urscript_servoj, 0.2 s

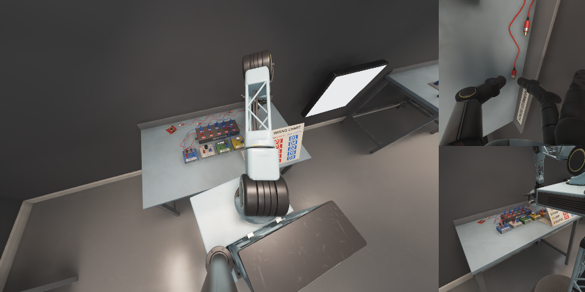R joints 24 68 -20 83 93 32 -110, 806 -455 954, 53 -1 -85, 85 -2 53, 22, tips 0 -24 176, 30 123 159, 0 22 178, -30 125 157. Torso joints 751. Camera 3 175 1888, 49 -21 -85, -40 -92 0
servoj([0.4149, 1.1810, -0.3526, 1.4473, 1.6199, 0.5513, -1.9131])
rq_move(218)
set_thumb([0.000, -0.024, 0.176])
set_index([0.030, 0.123, 0.159])
set_middle([0.000, 0.022, 0.178])
set_ring([-0.030, 0.125, 0.157])
set_torso([0.751])

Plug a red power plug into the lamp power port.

servoj([0.4548, 1.2542, -0.3360, 1.3728, 1.6868, 0.5677, -1.9810])
rq_move(217)
set_index([0.030, 0.125, 0.156])
set_middle([0.000, 0.022, 0.179])
set_torso([0.748])
